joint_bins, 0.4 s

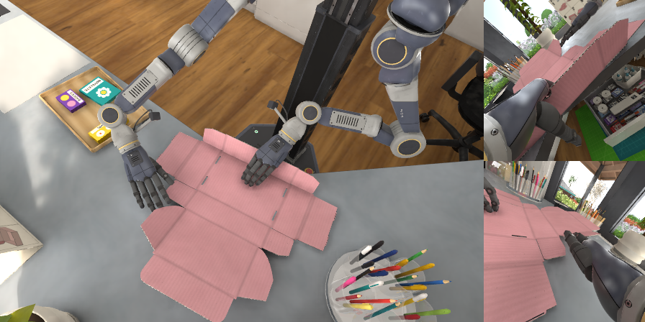R joints 11 57 -34 17 93 -71 -88, 624 -79 747, -5 43 -90, 39 84 37, 29, tips 55 104 74, 27 143 97, 3 151 104, -17 145 98, -40 123 85. L joints -87 -31 32 117 150 63 -114, 375 93 749, 26 -2 -97, -96 7 -26, 96, tips 15 12 123, 21 -106 124, 3 -110 125, -12 -106 121, -28 -102 104. Torso joints 530. Base. Camera 808 282 1554, -45 -26 -86, -65 75 11

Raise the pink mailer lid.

128 128 128 127 128 128 128 74 128 128 128 127 123 134 128 128 128 128 128 128 128 128 128 128 128 127 126 127 126 129 236 128 128 128 128 129 129 129 130 128 128 128 128 128 128 128 128 128 128 128
